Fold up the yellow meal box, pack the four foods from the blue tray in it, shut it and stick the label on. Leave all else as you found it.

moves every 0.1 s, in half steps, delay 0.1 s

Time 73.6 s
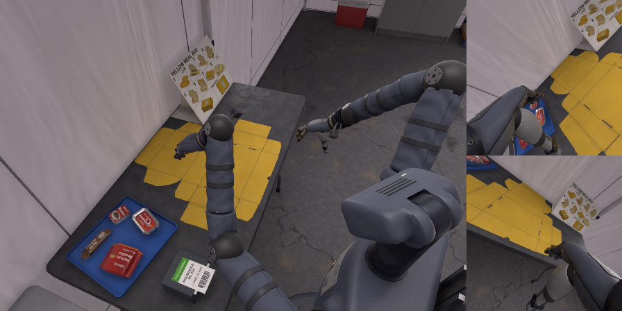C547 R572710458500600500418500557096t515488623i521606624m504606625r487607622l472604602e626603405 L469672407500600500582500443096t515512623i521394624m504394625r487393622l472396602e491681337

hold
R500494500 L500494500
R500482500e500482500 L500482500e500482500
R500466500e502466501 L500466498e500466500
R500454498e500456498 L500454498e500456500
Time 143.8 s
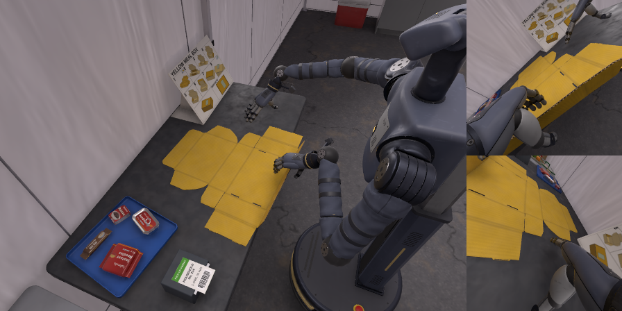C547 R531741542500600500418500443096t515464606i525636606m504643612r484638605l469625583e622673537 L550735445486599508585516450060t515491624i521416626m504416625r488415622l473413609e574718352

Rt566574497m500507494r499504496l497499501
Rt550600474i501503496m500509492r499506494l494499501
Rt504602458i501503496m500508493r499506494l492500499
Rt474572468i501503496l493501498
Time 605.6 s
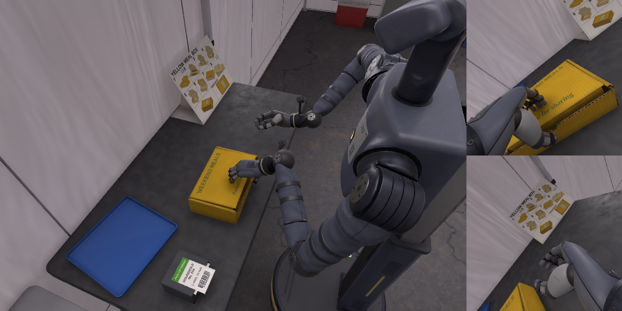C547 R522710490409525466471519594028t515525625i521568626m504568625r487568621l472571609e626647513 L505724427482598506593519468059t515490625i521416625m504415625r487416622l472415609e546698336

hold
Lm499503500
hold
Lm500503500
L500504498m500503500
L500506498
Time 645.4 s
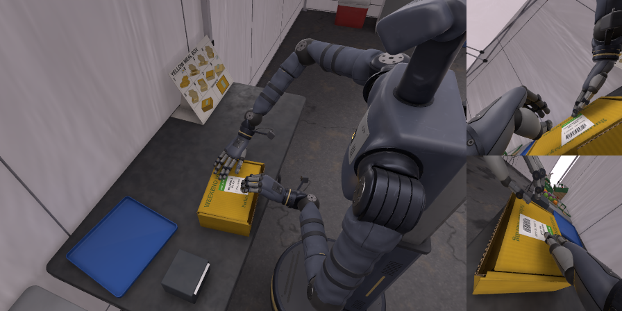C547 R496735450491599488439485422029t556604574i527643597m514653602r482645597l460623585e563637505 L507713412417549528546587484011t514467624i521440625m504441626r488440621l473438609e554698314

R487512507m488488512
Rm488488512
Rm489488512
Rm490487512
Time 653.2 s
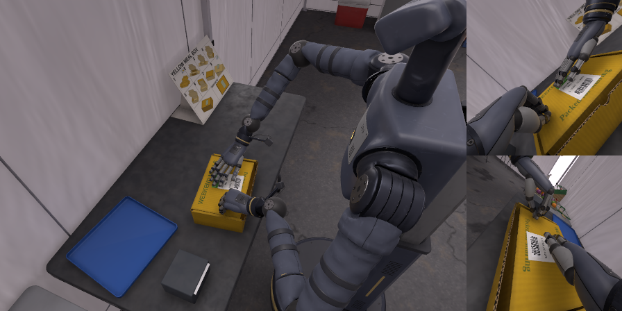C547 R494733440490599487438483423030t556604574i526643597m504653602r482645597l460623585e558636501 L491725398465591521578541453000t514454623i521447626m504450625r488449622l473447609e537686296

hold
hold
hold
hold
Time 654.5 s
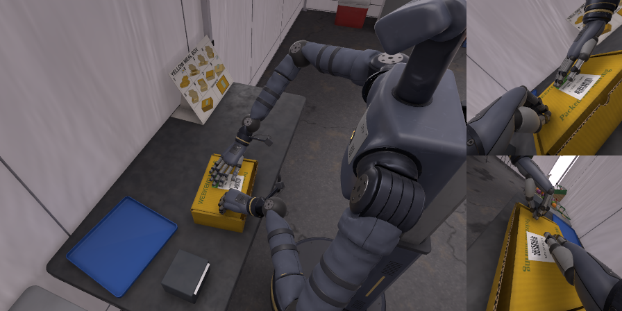C547 R494733440490599487438483423030t556604574i526643597m504653602r482645597l460623585e558636501 L491725398465591521578541453000t514453623i521447626m504450625r488449622l473447609e537686296

hold
L498512500
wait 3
L500512500
L502512500
L504510499
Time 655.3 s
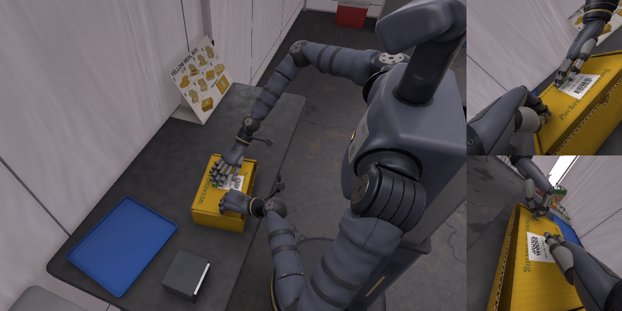C547 R494733440490599487438483423030t556604574i526643597m504653602r482645597l460623585e558636501 L491725398465591521578541453000t514452622i521447626m504450625r488449622l473447609e537686296

L506510499
L508512498
L510512498
L510512498m501506497
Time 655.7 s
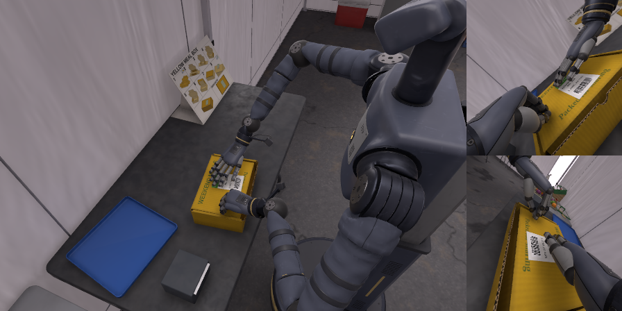C547 R494733440490599487438483423030t556604574i526643597m504653602r482645597l460623585e558636501 L491725398464591521578542453000t514452622i521447626m503449625r488449622l473447609e537686295

L510512498
L510512498
L510512498
hold
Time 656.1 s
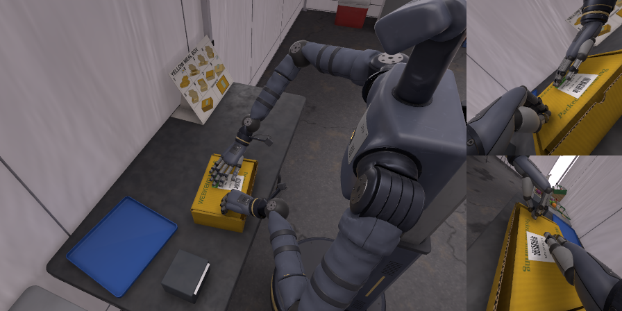C547 R494733440490599487438483423030t556604574i526643597m504653602r482645597l460623585e558636501 L492725398464591521578542453000t514452622i521446626m504448625r488449622l473447609e538686295

hold
L505514497
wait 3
R500504500
R500508498
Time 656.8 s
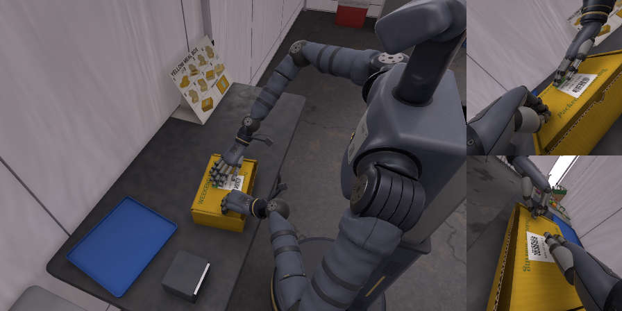C547 R494733440490599487438483423030t556604574i526643597m504653602r482645597l460623585e558637501 L493725397464591521578542453000t514452622i521446626m504448625r488449622l473447609e538686295

R500508498
R500506500
R500506500
R500506500
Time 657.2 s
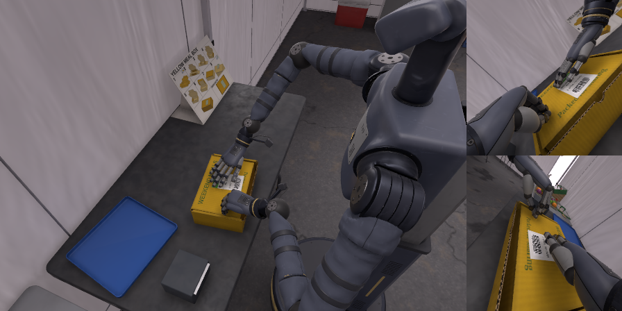C547 R494735440489599487438483423030t556604574i526643597m504654601r482645597l460623585e558638501 L493725397464591521578542453000t514452622i521446626m504448625r488449622l473447609e538686295

R500506500
R500506500m500498502
R500506500
R500506500m500497503
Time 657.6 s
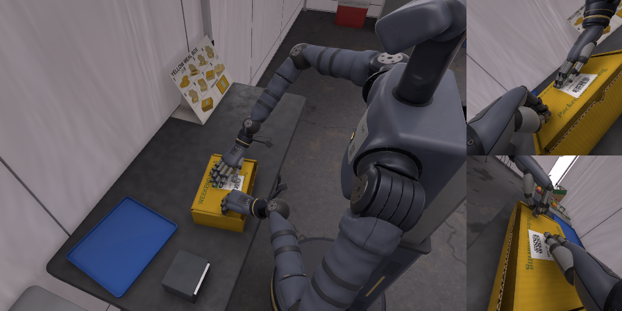C547 R494735440489598486438482423030t556604574i526643597m504655600r482645597l460623585e559639501 L493725397464591521578542453000t514452622i521446626m504448626r488449622l473447609e538686295

Rm500497504
hold
hold
R508506498m501496505
R528508497i501500500
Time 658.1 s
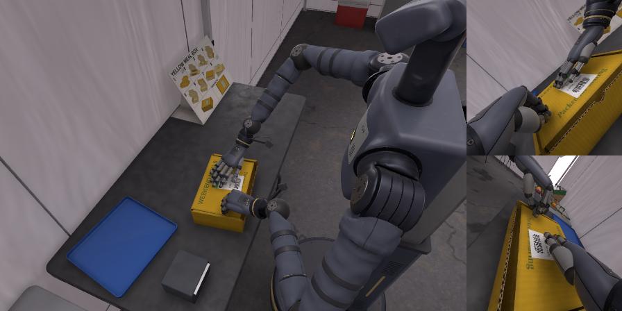C547 R494736440489598486438482424031t556604574i526643597m504655600r482645597l460623585e559640501 L493725397464591521578542453000t514452622i521446626m504448626r488449622l473447609e538686295

R548508494
R558508492r500499502
R558508492
R555508490m502495506
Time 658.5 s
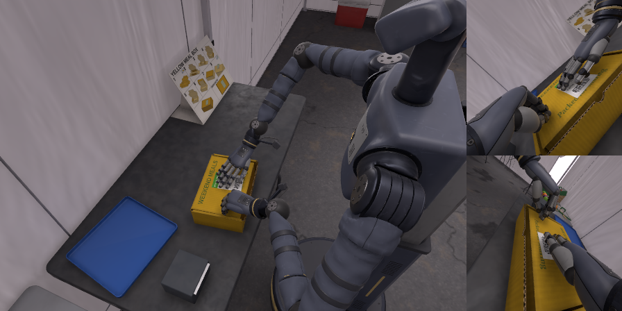C547 R502736439488598486438482424031t556604574i527644596m503656599r482646596l460623585e563639504 L493725397464591521578542453000t514452622i521446626m504448626r488449622l473447609e538686295

R557508490
R557510490m503494507
R550510496i500500501r501499501
R534508514
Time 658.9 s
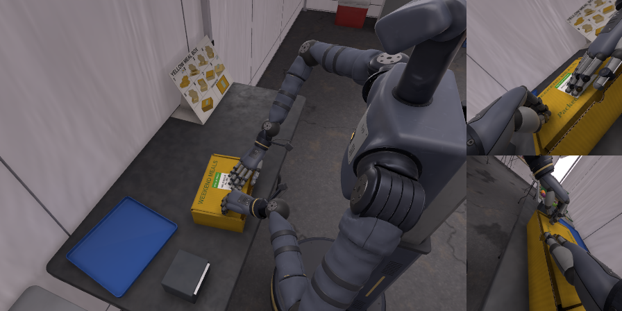C547 R513736436488598486438481424031t556604574i527644596m503656599r481646597l460623585e569640508 L493725397464591521578542453000t514452622i521446626m504448626r488449622l473447609e538686295

R508508525m503493507r502498501
R479508522i500501499r501498502
R457508517i500501498m500492508r500499500
R444508516m498491509r497499500
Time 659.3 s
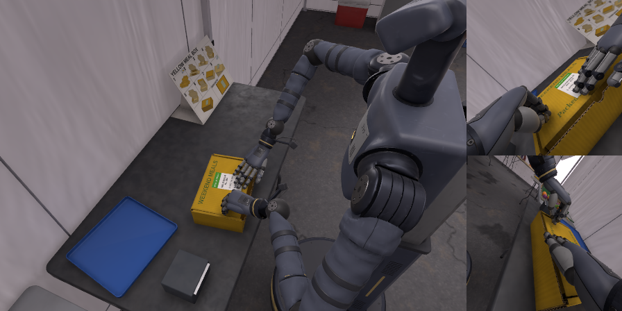C547 R516736439488598485439481423031t556604574i527644597m509655600r485645598l460623585e572640509 L493725397464591521578542453000t514452622i521446626m504448626r488449622l473447609e538686295

R441510513r497500499
R439510513i500501498m497491509r496500498 L502514500
R441510513i500501498m495491509r495501497
R441510513m494492509r495502496
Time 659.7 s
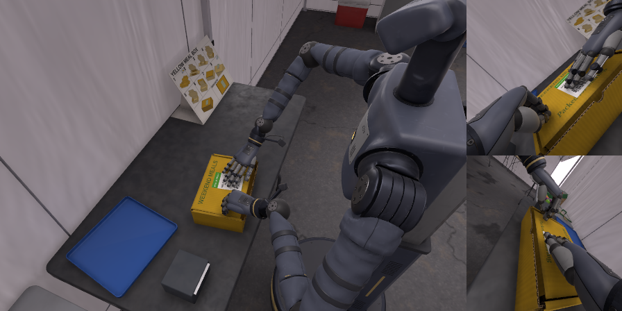C547 R503736442487598485440480423029t556604574i527642599m512653602r484644599l460623585e566641505 L493725397464591521578542453000t514452622i521446626m504448625r488449622l473447609e538686295

R451510516m492492509r496502495
R474510527m492492509r497503494
R501510529i499502497m491492509r498504493
R527510516i499502496m491492509r499504492
